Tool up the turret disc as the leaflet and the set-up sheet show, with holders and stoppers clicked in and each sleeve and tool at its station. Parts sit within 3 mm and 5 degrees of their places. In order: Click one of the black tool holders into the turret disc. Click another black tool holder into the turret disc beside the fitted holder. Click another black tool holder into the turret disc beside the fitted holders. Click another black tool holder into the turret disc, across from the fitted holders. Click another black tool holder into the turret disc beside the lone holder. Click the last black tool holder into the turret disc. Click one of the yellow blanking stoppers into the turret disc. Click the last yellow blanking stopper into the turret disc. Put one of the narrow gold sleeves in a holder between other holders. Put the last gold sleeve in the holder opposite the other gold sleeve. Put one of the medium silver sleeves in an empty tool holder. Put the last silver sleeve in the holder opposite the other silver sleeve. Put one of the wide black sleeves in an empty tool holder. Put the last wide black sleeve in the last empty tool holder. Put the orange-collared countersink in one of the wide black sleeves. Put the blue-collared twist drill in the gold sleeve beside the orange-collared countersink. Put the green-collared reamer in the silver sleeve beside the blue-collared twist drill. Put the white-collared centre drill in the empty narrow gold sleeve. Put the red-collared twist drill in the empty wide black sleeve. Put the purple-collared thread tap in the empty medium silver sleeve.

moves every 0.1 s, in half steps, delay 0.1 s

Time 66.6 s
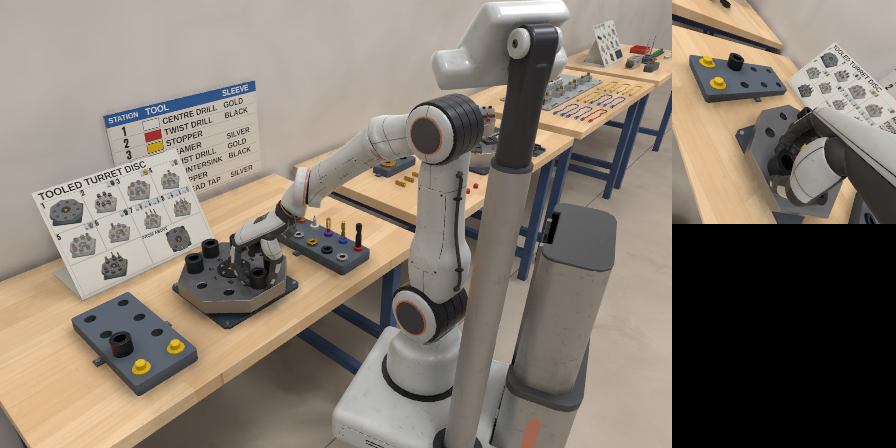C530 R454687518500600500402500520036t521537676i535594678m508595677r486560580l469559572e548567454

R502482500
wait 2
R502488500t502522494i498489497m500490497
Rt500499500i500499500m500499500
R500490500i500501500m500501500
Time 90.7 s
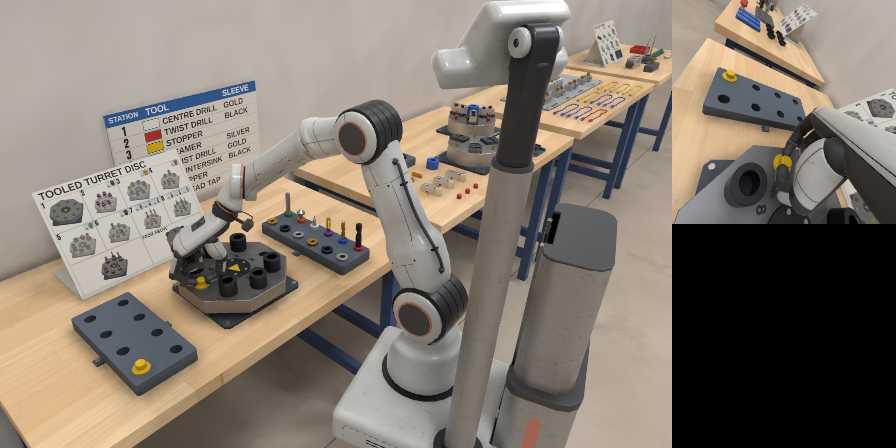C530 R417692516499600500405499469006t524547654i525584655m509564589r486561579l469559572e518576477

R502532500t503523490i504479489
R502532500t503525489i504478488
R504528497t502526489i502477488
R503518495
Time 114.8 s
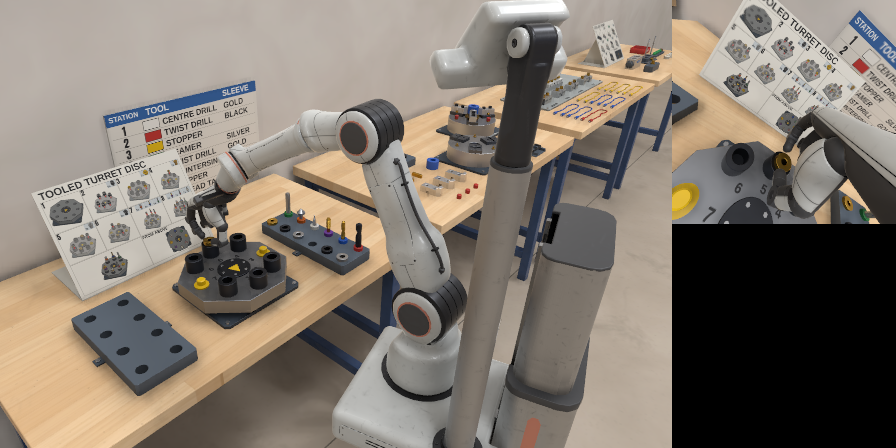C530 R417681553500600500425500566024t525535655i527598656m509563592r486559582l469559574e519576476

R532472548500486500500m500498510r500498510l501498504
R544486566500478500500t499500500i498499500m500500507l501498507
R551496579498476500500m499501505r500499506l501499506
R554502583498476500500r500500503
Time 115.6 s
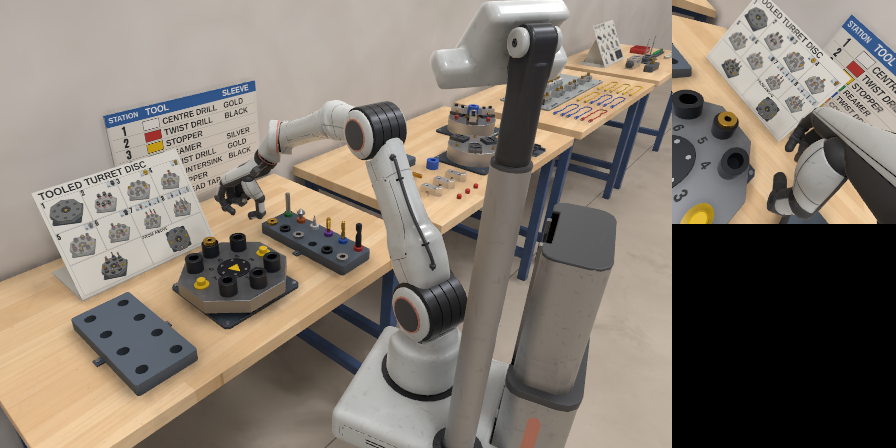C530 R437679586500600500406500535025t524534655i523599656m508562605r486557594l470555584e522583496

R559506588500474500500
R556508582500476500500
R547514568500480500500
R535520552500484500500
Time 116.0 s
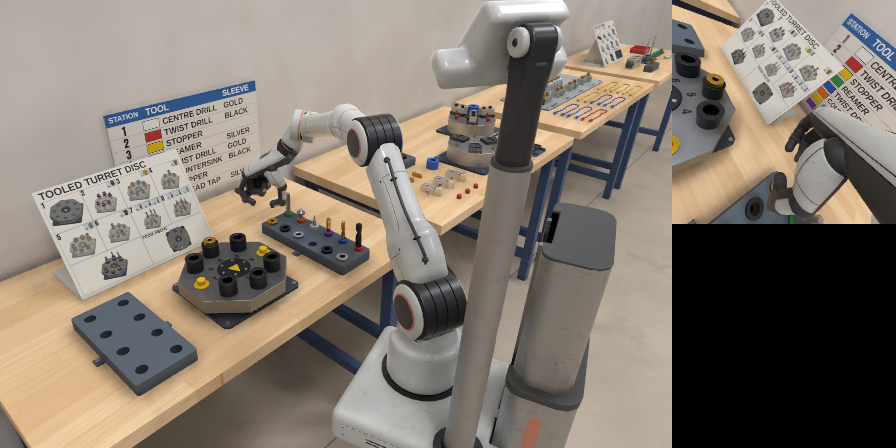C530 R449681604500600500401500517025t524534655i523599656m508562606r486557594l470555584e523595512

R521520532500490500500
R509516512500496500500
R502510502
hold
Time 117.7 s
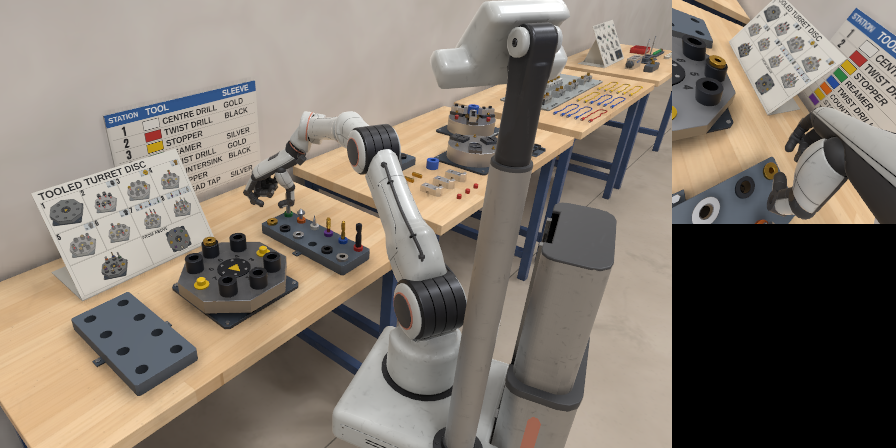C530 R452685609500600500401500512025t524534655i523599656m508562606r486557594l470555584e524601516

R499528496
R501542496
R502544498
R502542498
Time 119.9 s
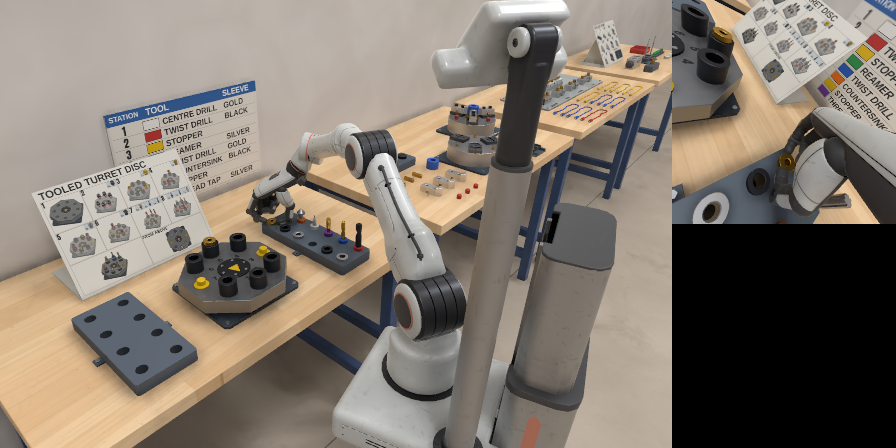C530 R452701609500600500401500512012t524543654i525592655m509561597r486557587l470557578e522605519

R502468498i504477489m500500496r499501496l500501497
R502454498
R501446496t502525488m500501496r499501497l500501497
R500446488
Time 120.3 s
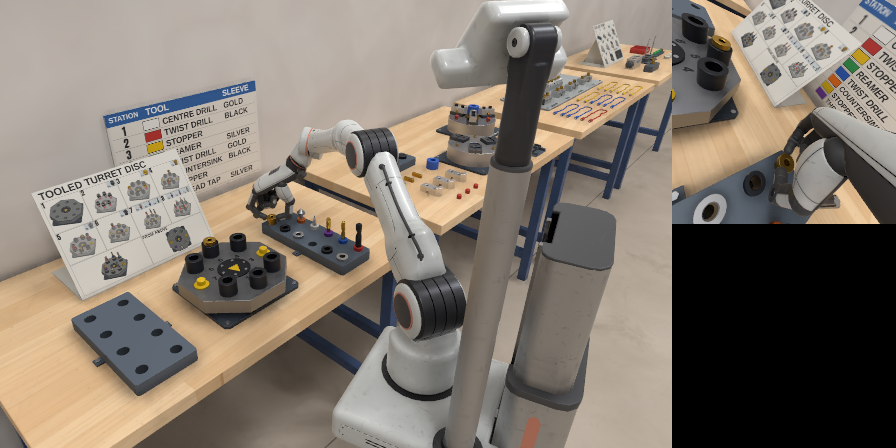C530 R452694608500600500401500512012t525543655i524591656m509561593r486558583l470558575e523602517

R499450467i505477488m500502498r500502498l500501498
R500458443
R502464420500502500500m500502499r500502498
R503470407
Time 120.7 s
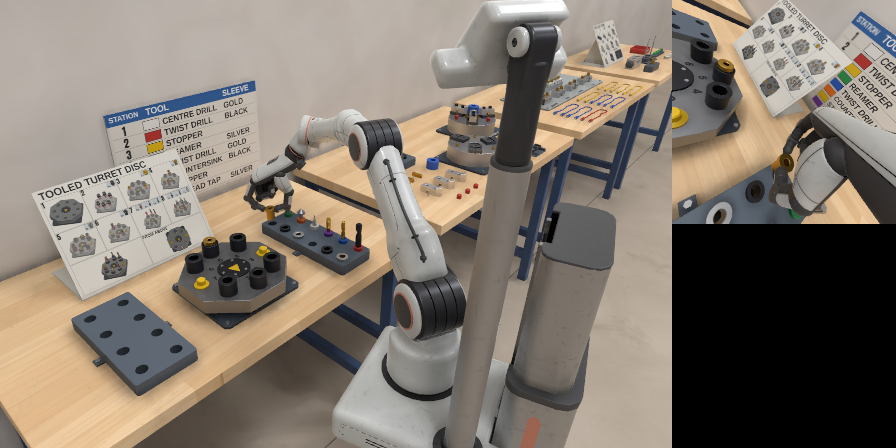C530 R452684600500600500401500512013t524543655i527591656m509563590r486560580l469560572e525591507

R503472397500502500500
R502474393498504498500
R503478395
R503478395498502498500
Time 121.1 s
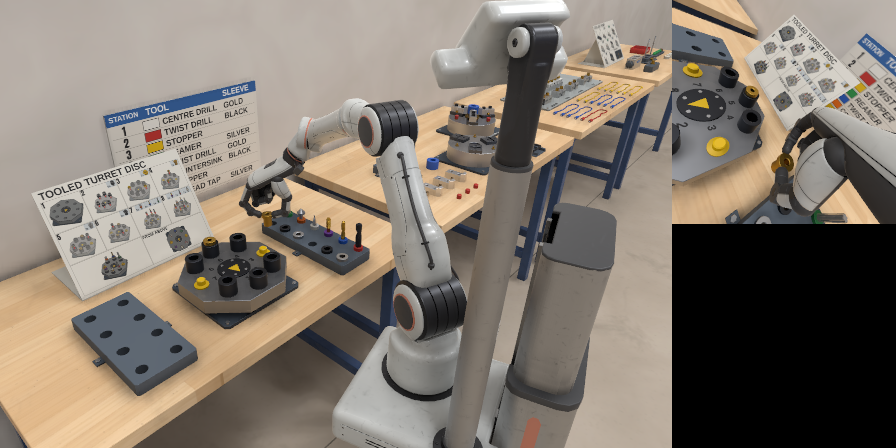C530 R452679578500600501401500515013t524543655i528592656m509564589r486561579l469560572e530577489

R502478393
R501476396498502500500
R501478398
R503476395498502498500
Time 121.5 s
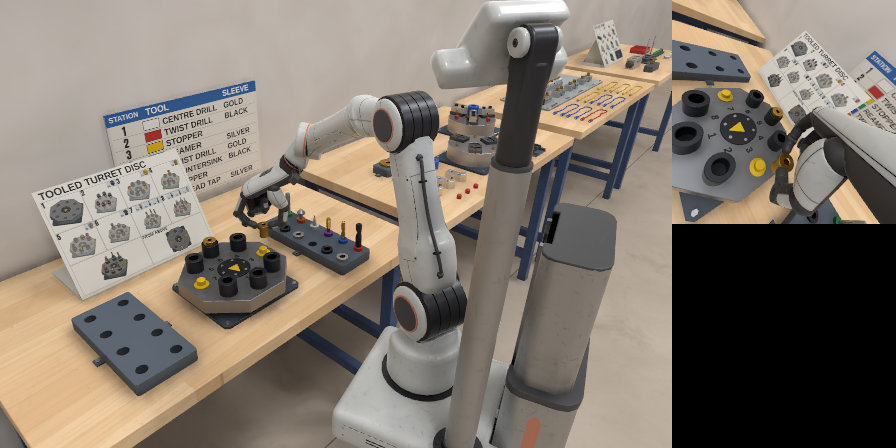C530 R453675555500600501401499517013t524543655i528592656m509564589r486561579l469560572e537570471

R503478395498502498500t504524489i502476487
R504478399498502498500
R503480403498502498500
R502486412498502500500
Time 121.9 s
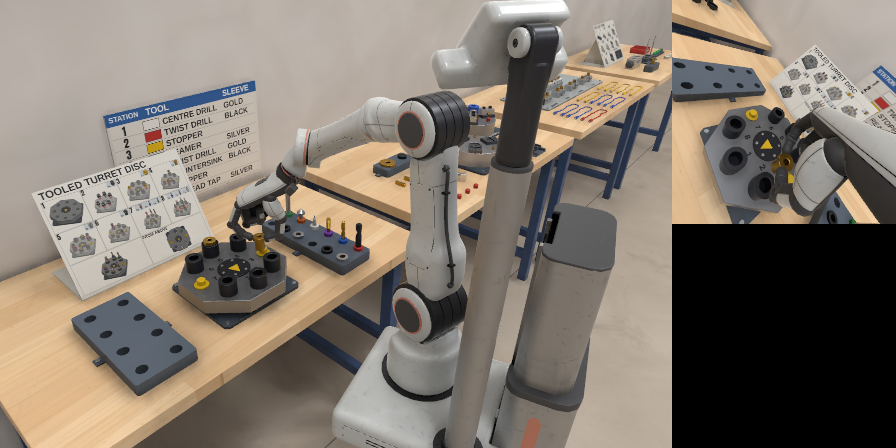C530 R453671532500600501402500519013t525543655i528591656m509564589r486561579l469560572e547567454

R502496428
R502506449
R500512471498500498500
R500510488
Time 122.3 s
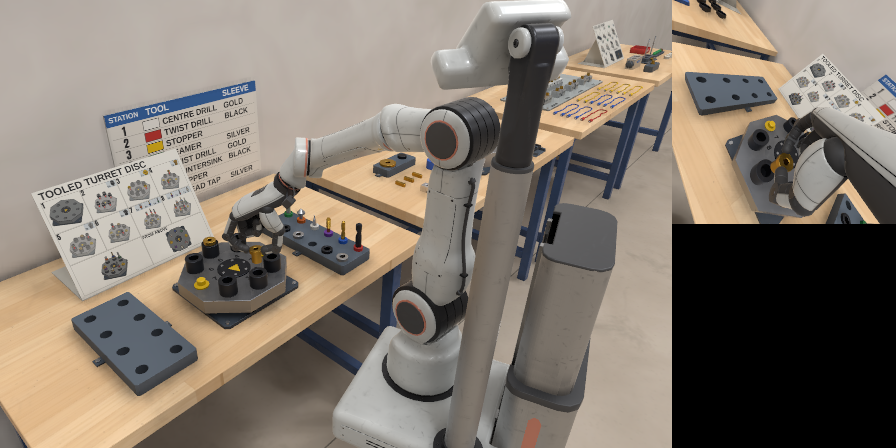C530 R454671518500600501402500520013t525543655i528591656m509564589r486561579l469560572e553567448

hold
R500500500
hold
Rt505524488
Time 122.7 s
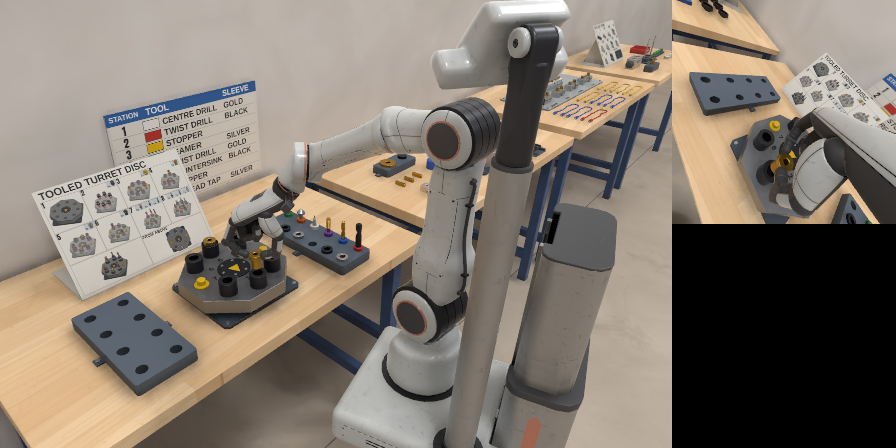C530 R454672517501600500402501520013t525543655i528591656m509564589r486561579l469560572e553567448

hold
hold
hold
hold
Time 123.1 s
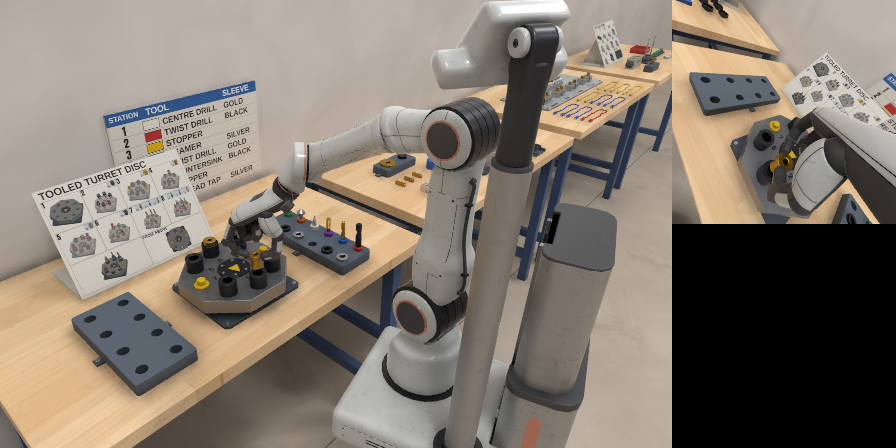C530 R454672517500600500402500520013t527543655i528591656m509564589r486561579l469560572e553567448

R502500502
R503500504
hold
hold
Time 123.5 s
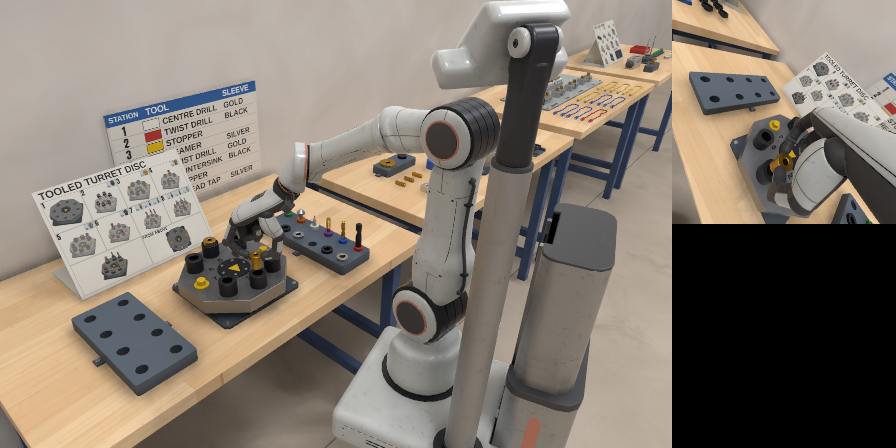C530 R454672518500600500402500520013t527543655i528591656m509564589r486561579l469560572e553567449

R502504502505500503500
R506512501509500506500
R506512501
R504510499502500502500
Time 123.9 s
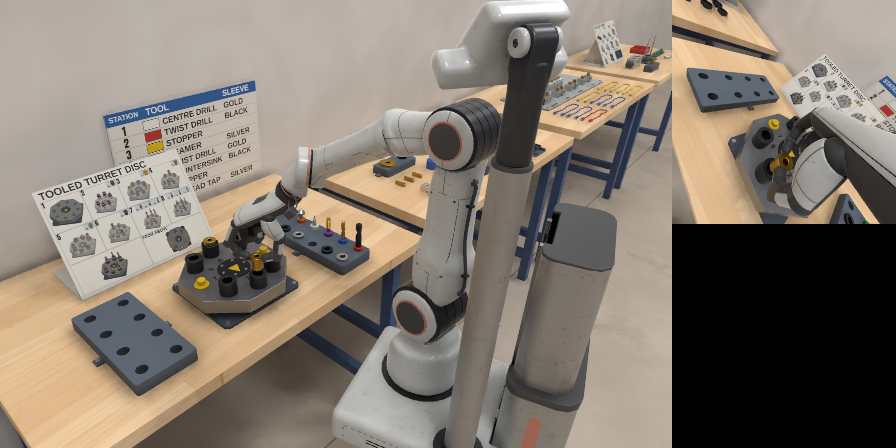C530 R454675518498600504402497520013t527543655i528591656m509564589r486561579l469560572e554567447

R502516500
R502522500
R500514500
R502504500
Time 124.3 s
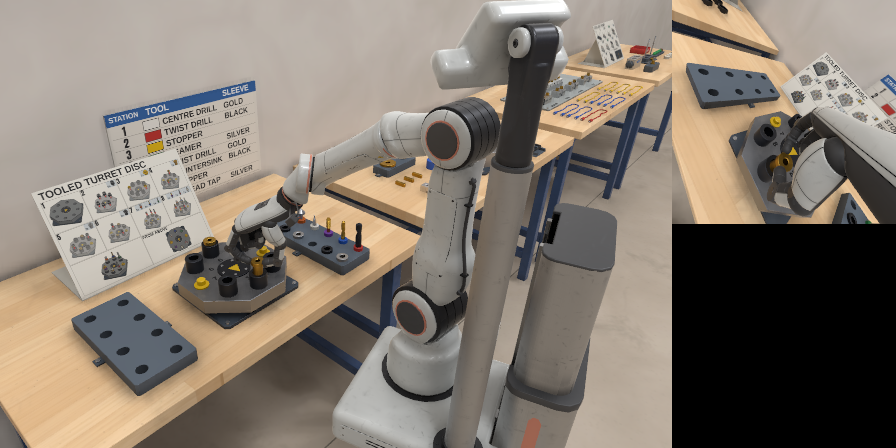C530 R454678518498600504402497520013t528543655i528591656m509564589r486561579l469560572e553567449

hold
R502498500
R502500500
R502506500
R502516500
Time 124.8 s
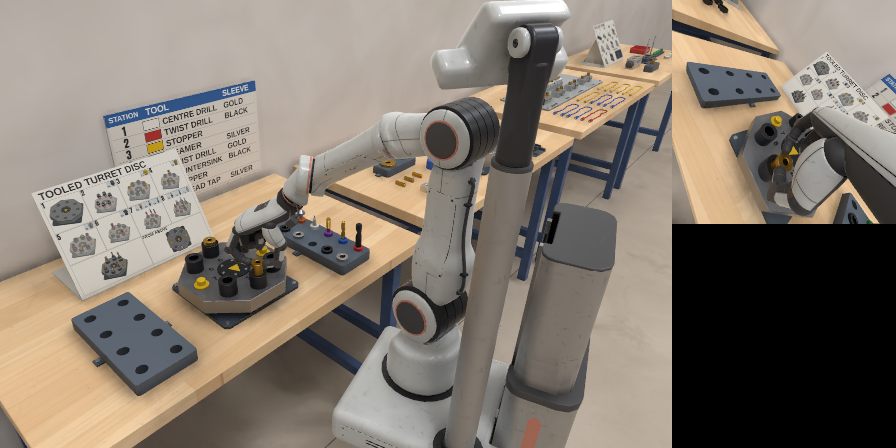C530 R454679518498600505402497520013t528543655i528591656m509564589r486561579l469560572e552567449

R502524500
R502526500
R502516500
hold
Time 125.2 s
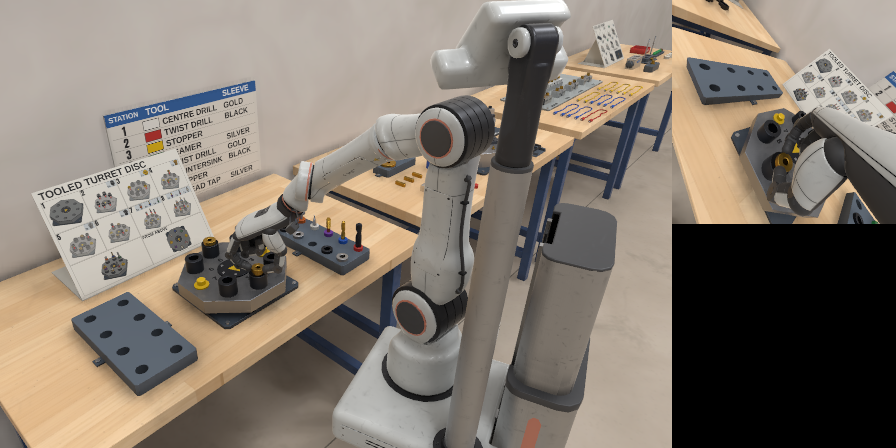C530 R454684518498600504402497520013t528543655i528591656m509564589r486561579l469560572e550566451

hold
hold
Rt501513495i500487494
R502498500t500501500i500499500
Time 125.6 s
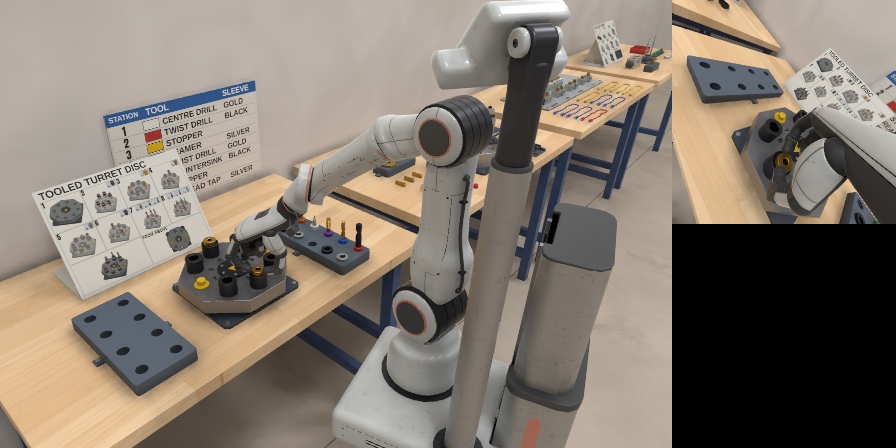C530 R454684518498600505402497520013t528543655i528591656m509564589r486561579l469560572e550566451

Rt500499500i500501500
R502494500t500498500i501502500
R502490500t500497500i500502500
R504484501t500497500i500502500
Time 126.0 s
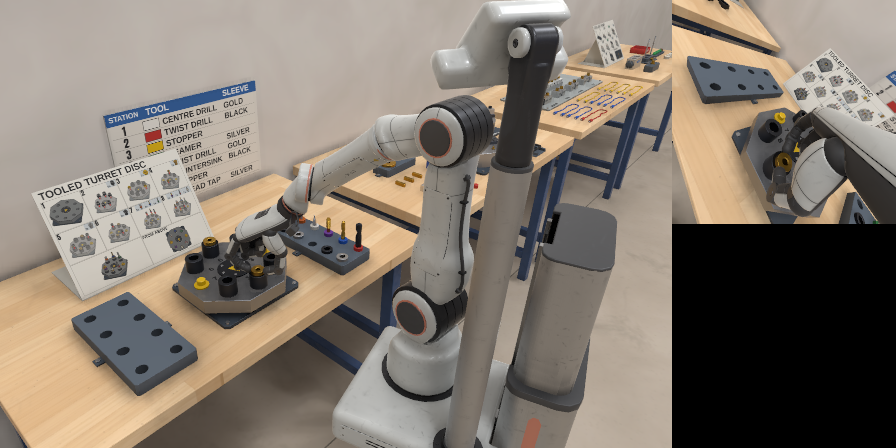C530 R454683518498600504402497520017t528541655i529593656m509564589r486561579l469560572e551566450

R514476509t498493500i498506500m500498506r500500504l501498504
R527470521t497494500i497505500m500497510r500498505l500498504
R546476535498500500500t497496500i497503500m500497511r500497510l501497508
R561488547498500498500t498499500i498501500m500500508l500499505
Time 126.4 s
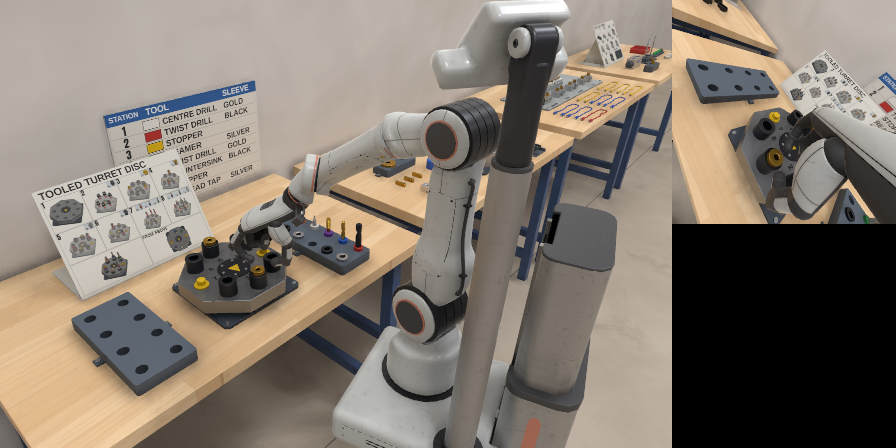C530 R460677523497600504402496520024t525534655i526599657m509561599r486558586l469557577e553567447

R573498556497500496500i498500500m500501506r500500505l500500504
R583504565t499500500r500500503l500500502
R587508568497500496500i499500500r500500503l501500502
R587510564l501500502
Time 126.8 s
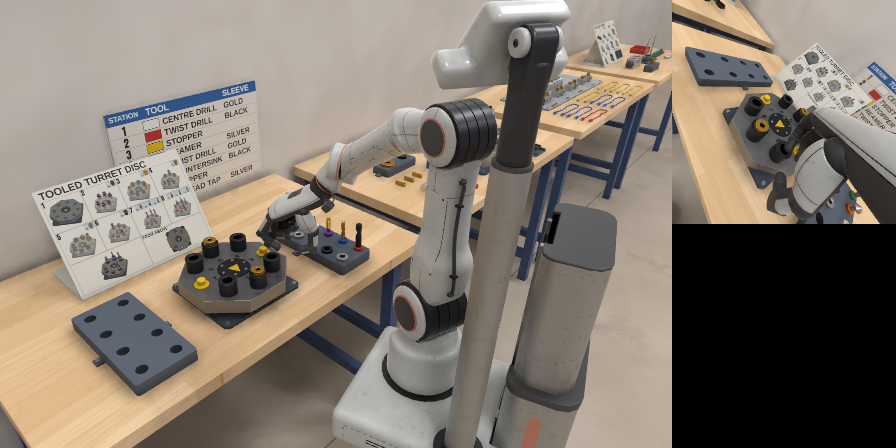C530 R477678536497600503402497520025t524534655i524599656m509562605r486558592l469556582e551566450

R587510566497500496500m500500501r500500502l501500502
R585510564497500496500
R580510563497502495500l500499501
R577512558l500499501
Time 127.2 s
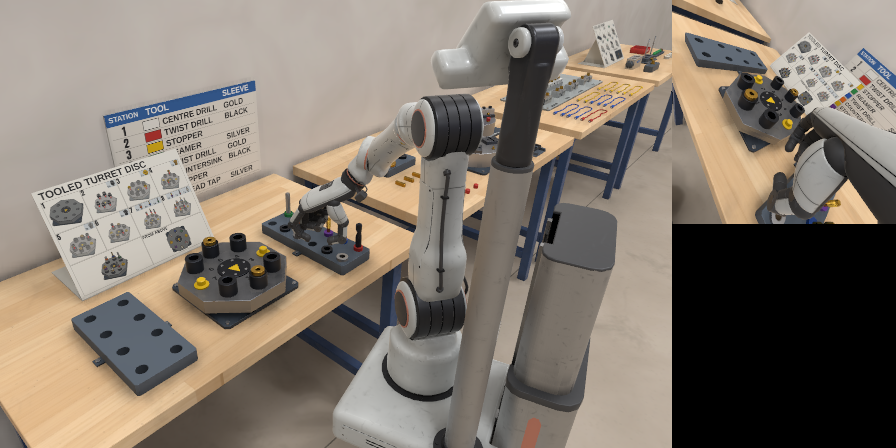C530 R496679550498600501402498520025t524534655i524599656m509562605r486558594l470556584e548567459

R565518548499500496500
R548522535
R529522521499500496500
R512518510
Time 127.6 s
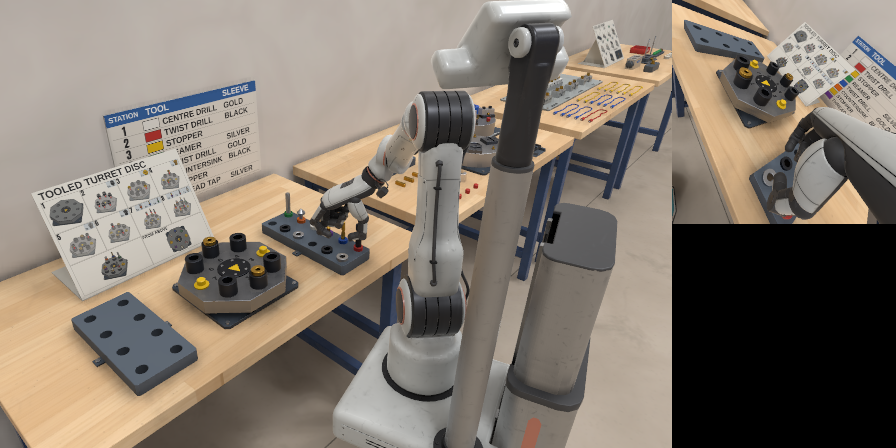C530 R507684558499600500402499520025t524534655i523599656m509562605r486557594l469555584e548568468

R503510504
hold
hold
hold
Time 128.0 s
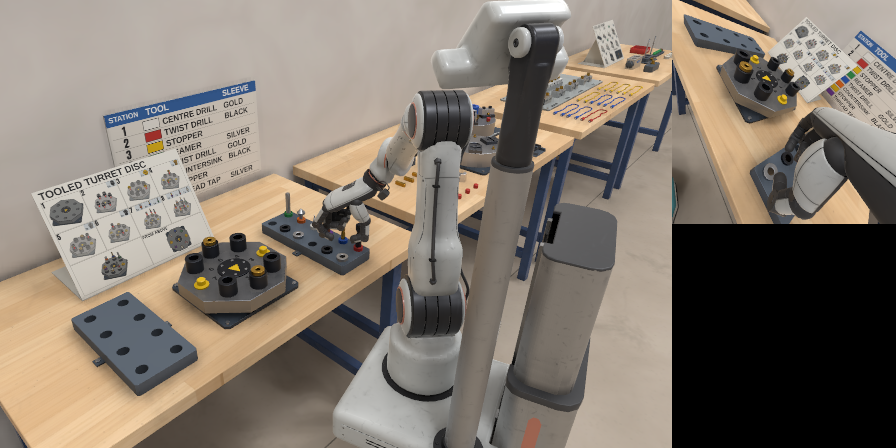C530 R507685559500600500402500520025t524534655i523599656m509562605r486557594l469555584e548568469

hold
hold
R502516498
R502534498
R502544498
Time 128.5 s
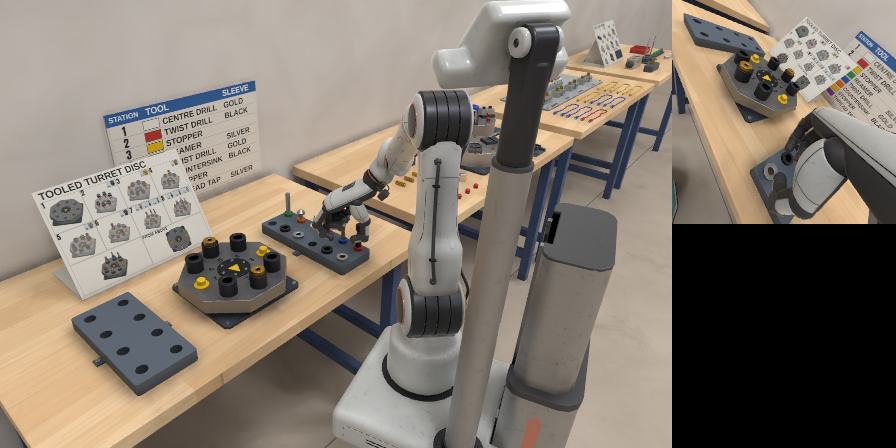C530 R507688558500600500402500520025t524534655i523599656m509562605r486557594l469555584e548569471

R502546500
R502544498
R500540498
R500530500
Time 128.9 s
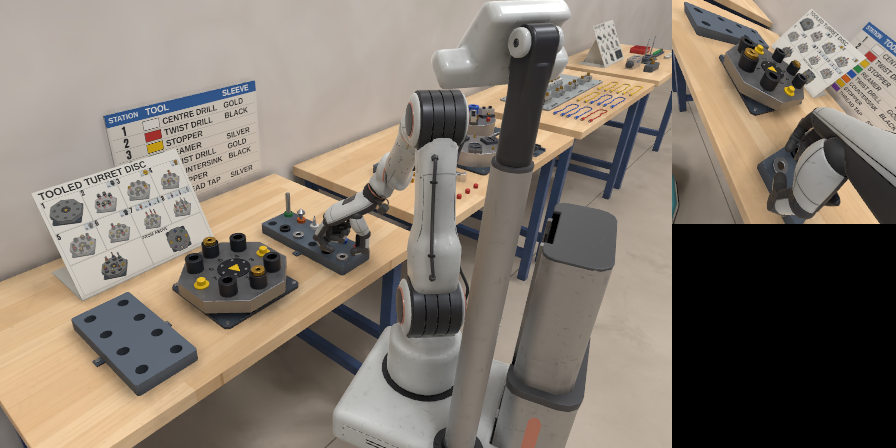C530 R508698558501600500402501521025t524534655i523599656m509562605r486557594l469555584e548570477

R500522498
R500510498
Ri500501501
hold
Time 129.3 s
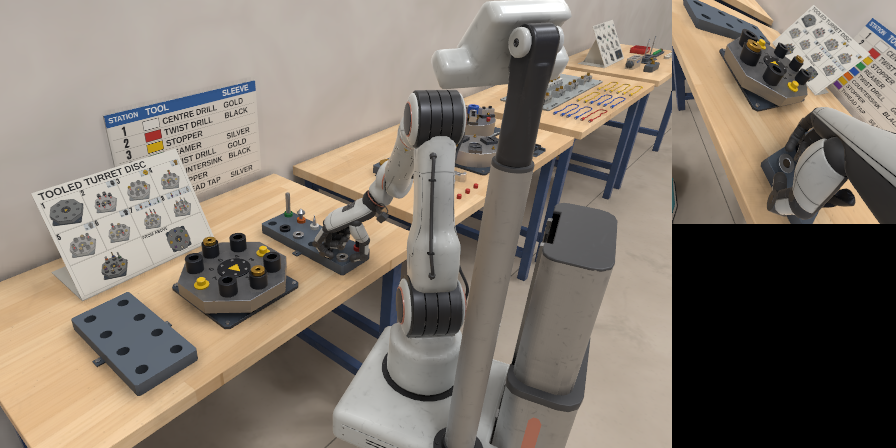C530 R507701559500600500402500521025t524534655i524598655m509562606r486557594l469555584e548571479

hold
Rt500507500i500496501
Rt501512500i501490501
Rt501512500i501490501
Rt500501499i500499500m500500499
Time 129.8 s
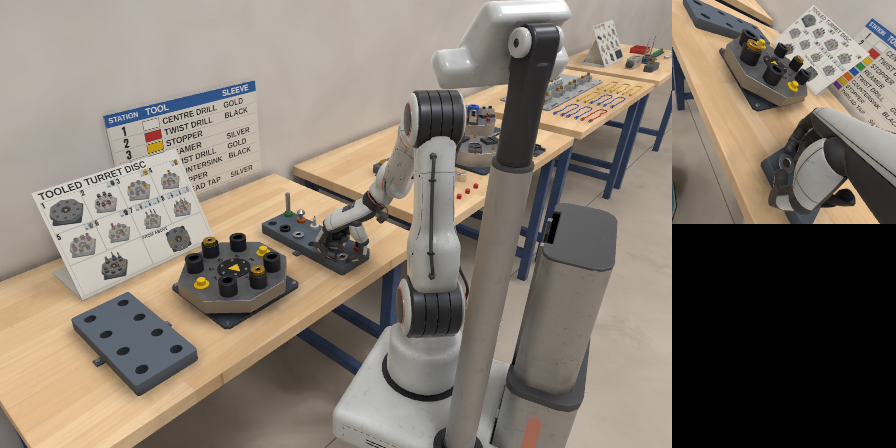C530 R507701559500600500402500521014t524542655i525592656m509562605r486557594l469555584e548571478

Rt501509495i502492496m500500496r500500496l501501497
Rt502518491i503483491m500499495l501501496
Rt503521491i504480491m500500495r500500496
Rt503524490i504477490m500500495r500500496l501501496
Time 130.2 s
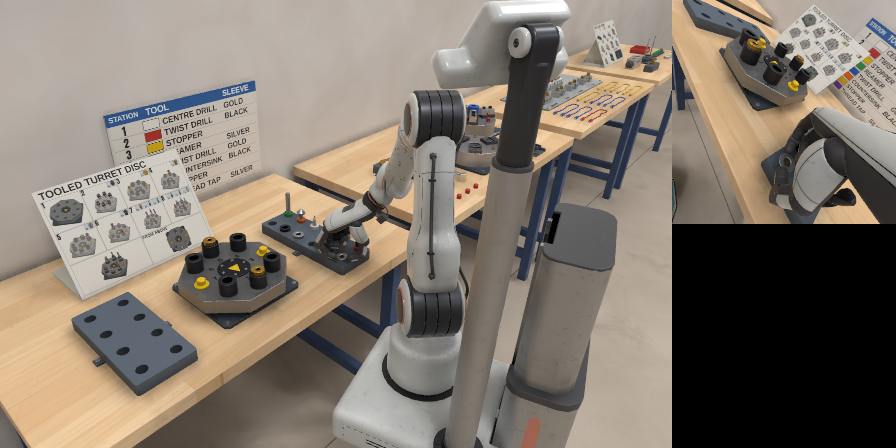C530 R507701559500600500402500521013t524542654i525592654m509562600r486557590l470556581e548571479

R502500498m500500496r500500496
R501492496m500500496r500501496l501501497
R502482498i504477489m500500496r500501496l500501497
R500468498t503525488m500500496r500501496l500501497
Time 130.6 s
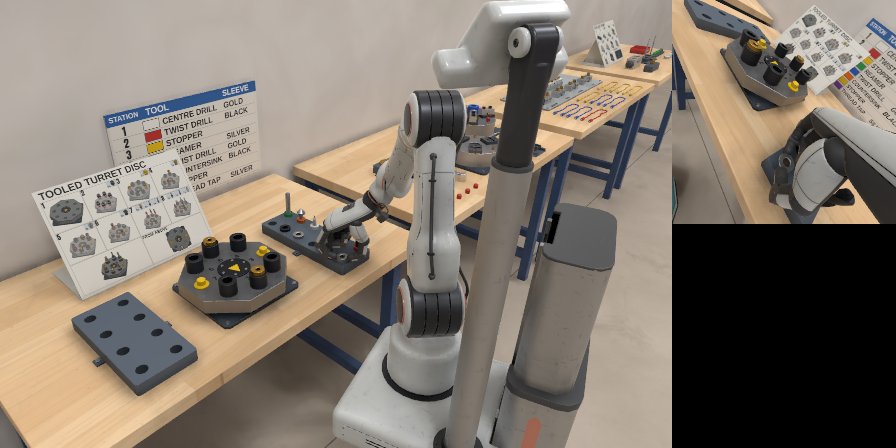C530 R507700559500600500402500521013t524542655i525591656m509562595r486558585l470558577e548570477

R500456498i504477488m500500496r499501496l500501497
R500452498
R493446495m500501497r499501497l500501498
R481440488
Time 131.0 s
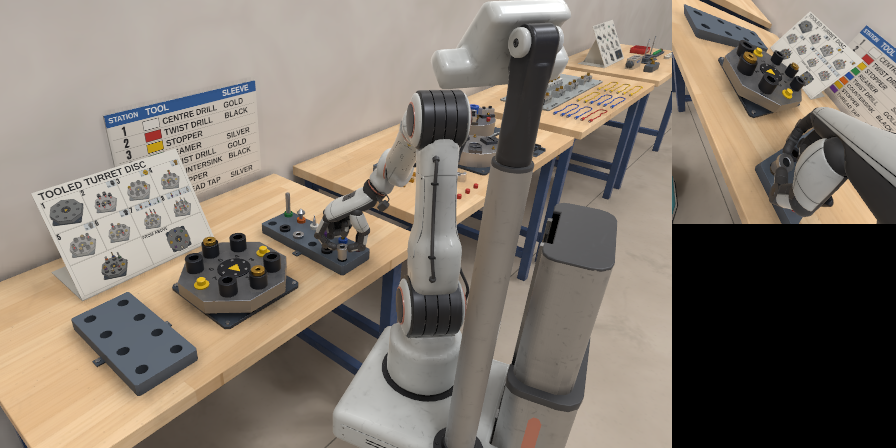C530 R507690558500600500402500521013t524543654i526591656m509562591r486559581l469559573e548569471

R464438475m500502498r500502498
R445448460
R429458451
R422468447
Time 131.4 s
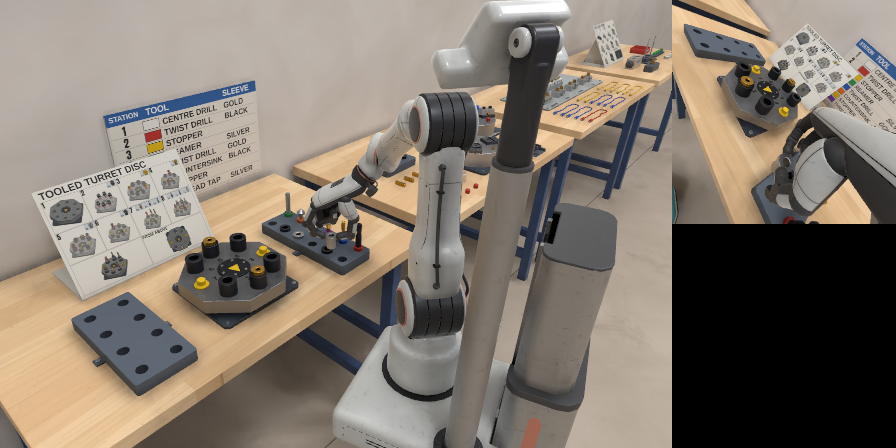C530 R495678550501600500402501521013t524543654i526591656m509564589r486560579l469559572e548567459

R419478443
R416484442
R416484442
R416486442
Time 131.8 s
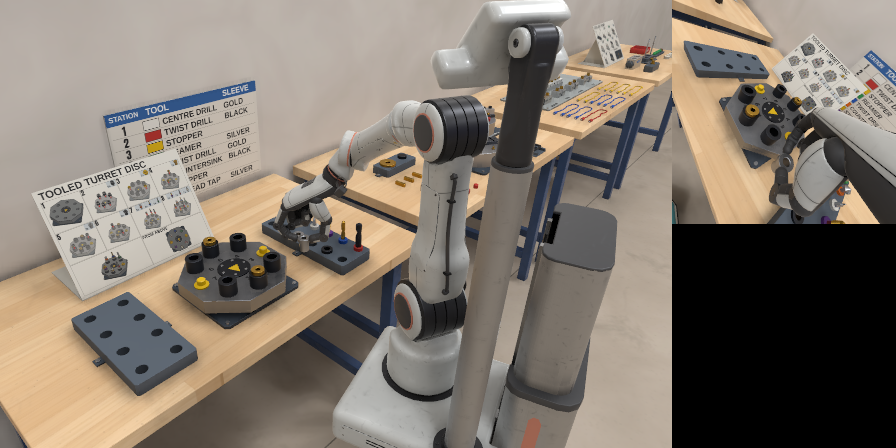C530 R477674537502600500402501521014t524543654i526591656m509564589r486560579l469559572e550566451

R419486443
R416486442
R415486442
R415486442
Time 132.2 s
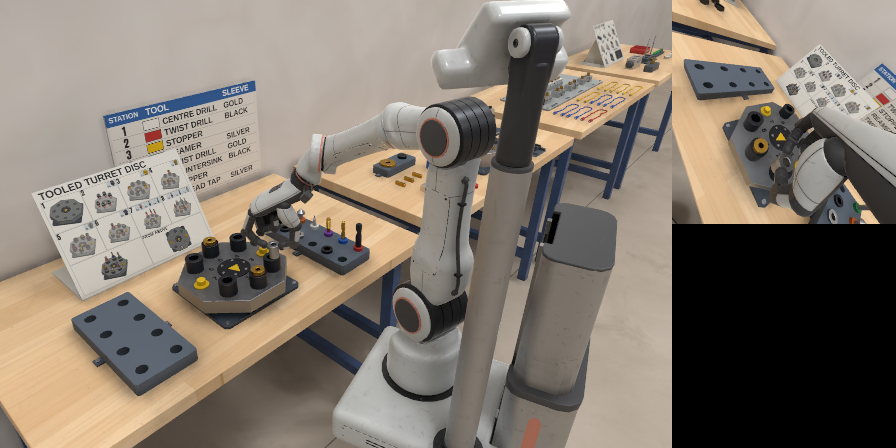C530 R459671525502600500402501521013t524543654i526591656m509564589r486560579l469559572e551567450

R416488442
R421490445
R433496453
R448504464
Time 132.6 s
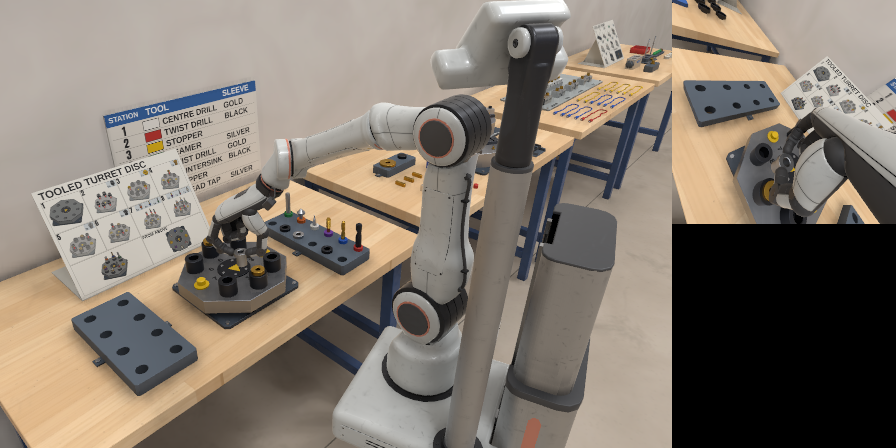C530 R442670513502600500402501521013t524543654i526591656m509564589r486560579l469559572e549566452

R462510475
R479514486
R495512495
hold
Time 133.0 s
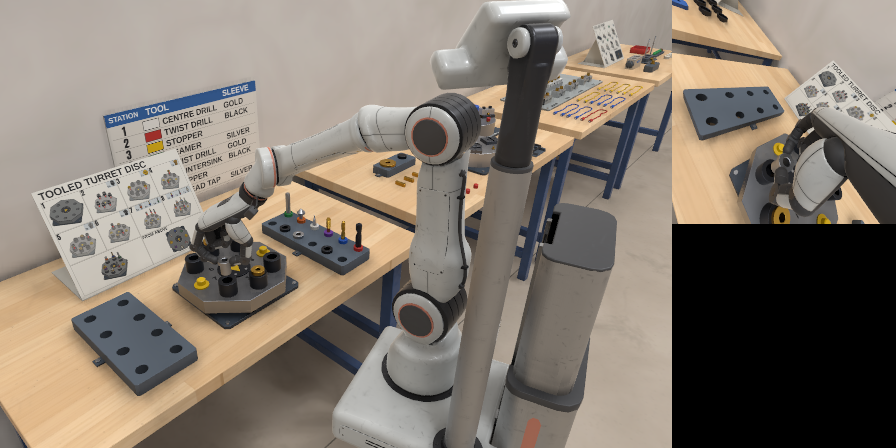C530 R436672509501600500402501520013t524543654i526591656m509564589r486560579l469559572e547567454

hold
R500498502
hold
Rt504524489
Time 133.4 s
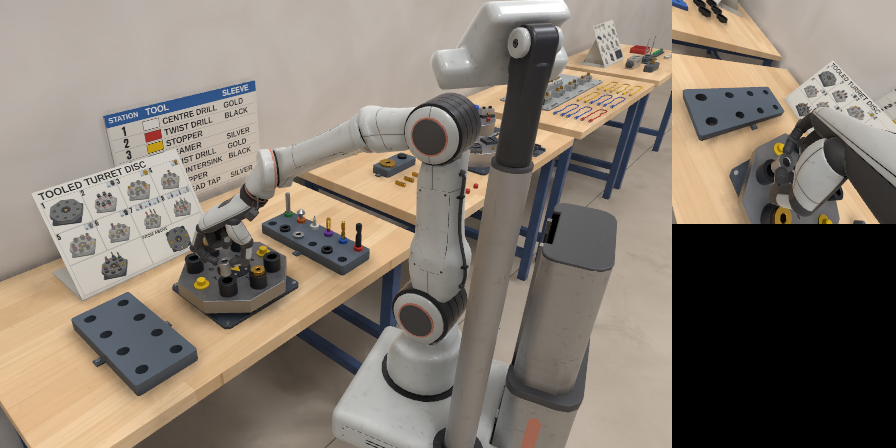C530 R436673509500600500402500520013t524543654i526591656m509564589r486560579l469559572e547567454

R502498500
hold
hold
R502510500
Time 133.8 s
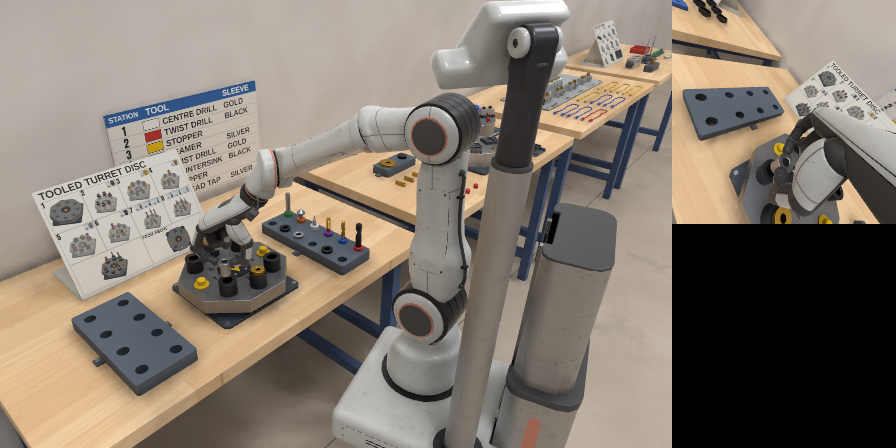C530 R436673509500600500402500520014t526542655i527591656m509564589r486560579l469559572e547567454

R504522499
R502528500
R502524500
R502514500
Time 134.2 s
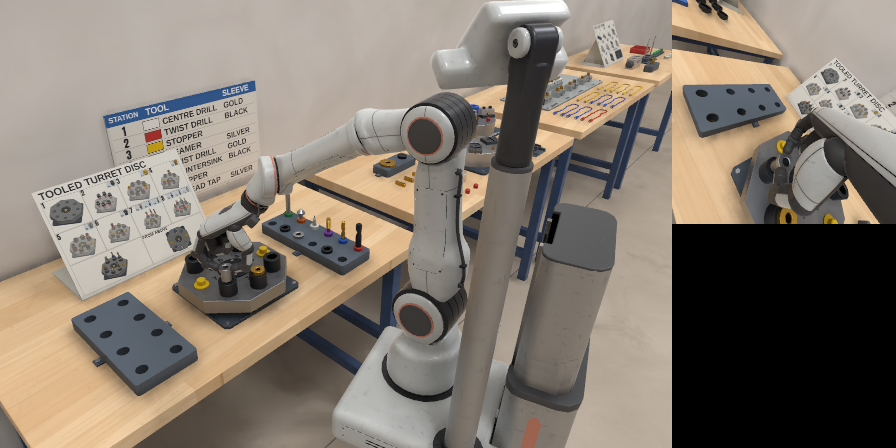C530 R436678509500600500402500520014t525542654i526591656m509564589r486560579l469559572e545567455

hold
R502504498
hold
hold
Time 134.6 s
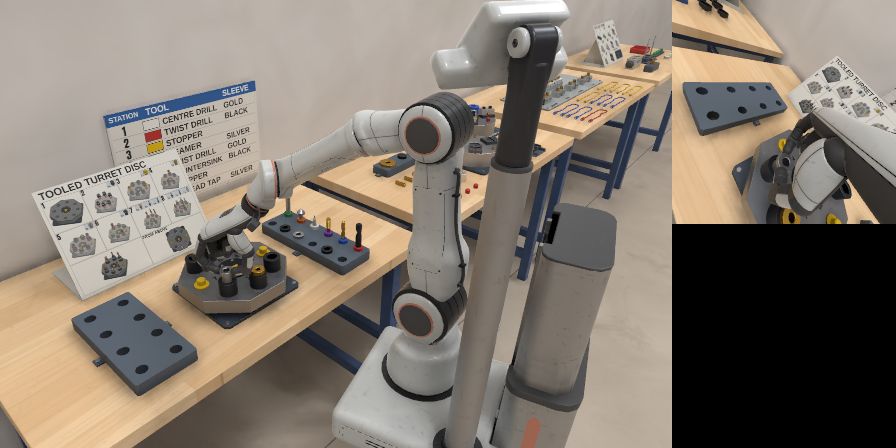C530 R436679509500600500402500520014t525542655i526591656m509564589r486560579l469559572e544567455

R502506500
R502516500
R502524500
R502524498
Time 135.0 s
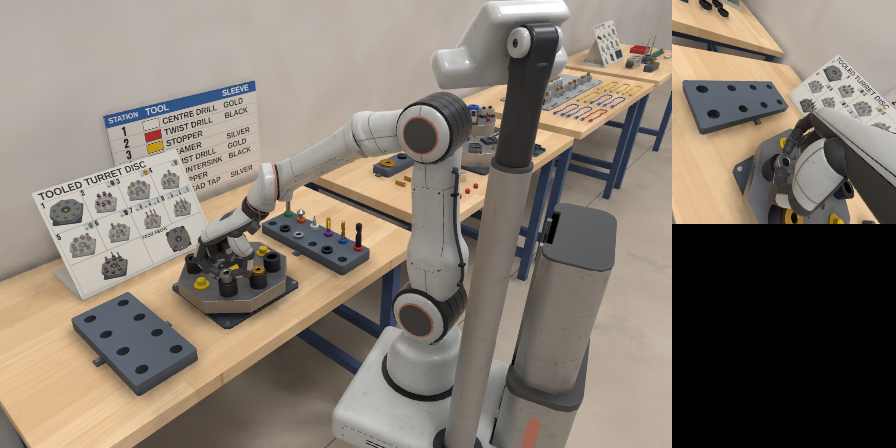C530 R436682509500600500402500520014t525542655i526591656m509564589r486560579l469559572e543567456

R502516498
hold
hold
Rt503519492i502482491
R502500500t501507498i500494498
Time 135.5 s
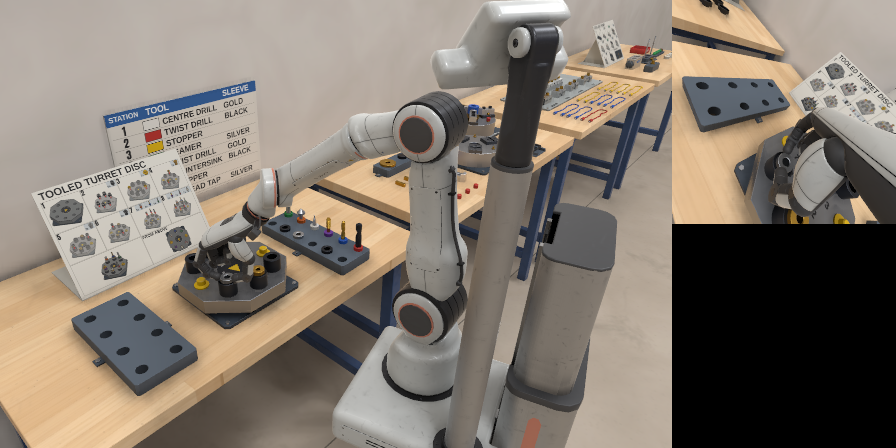C530 R436684509500600500402500521014t525542655i526591656m509564589r486560579l469559572e542567457

R502498500t500499500i500501500
R502496500t500498500
R500492500i500502500
R502484502t499498500i500502500
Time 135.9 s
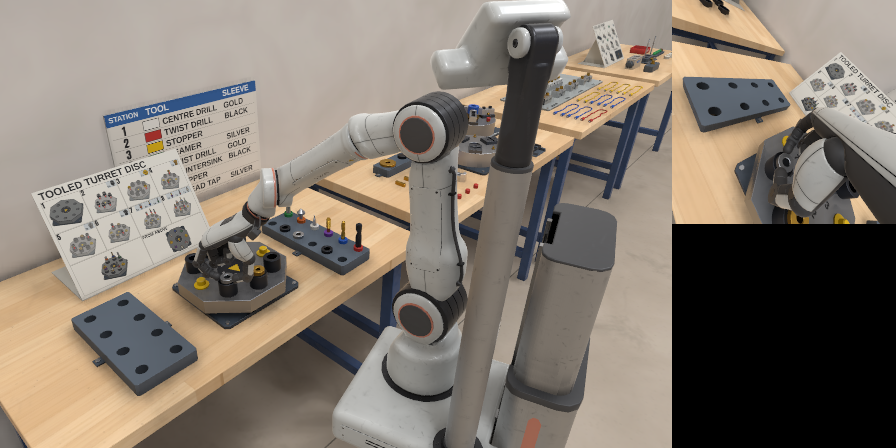C530 R436684509500600500402500521016t525541655i526593656m509564589r486560579l469559572e542567457

R507474513t499494500i499505500m500499503r500499502l500499502
R514468528t499494500i499505500m500499508r500496504l500500504
R525474550i498504500m500499508r500498508l500499505
R535484568t499498500m500500509r500499506l501497507
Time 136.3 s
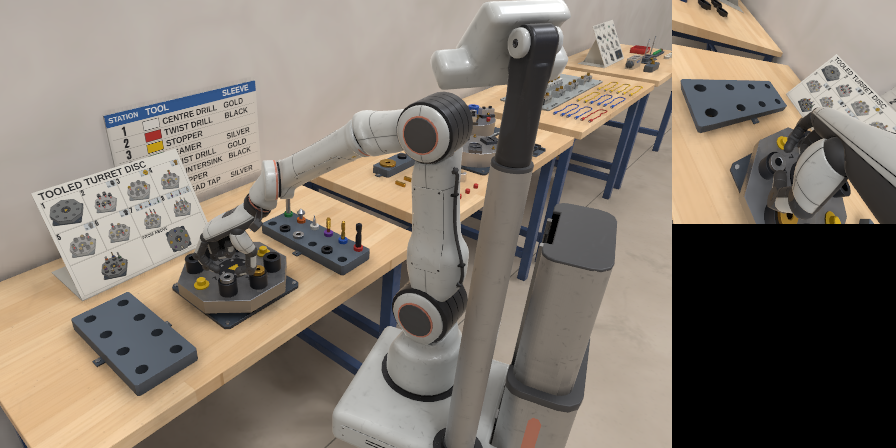C530 R438678513500600500402500520024t524535655i525598656m509563594r486558583l469559575e544567456

R542496583m500499508r500500504l501497506
R545502591m499499507r500500503l501498504
R546506595r500500503l500500503
R546506595m500500502r500500503
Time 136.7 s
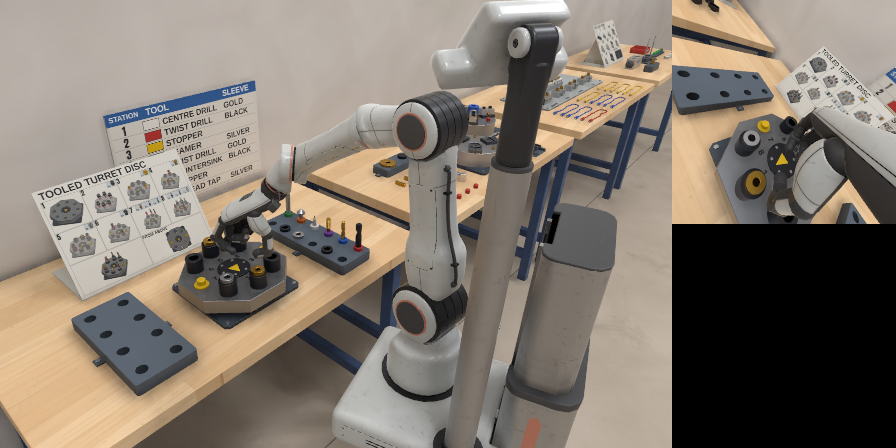C530 R447677532500600500402500520025t523534655i524599656m509562604r486557589l469556582e541568462

R546506597r500500503l501500502
R546504593r500500503
R546504593
R545504591
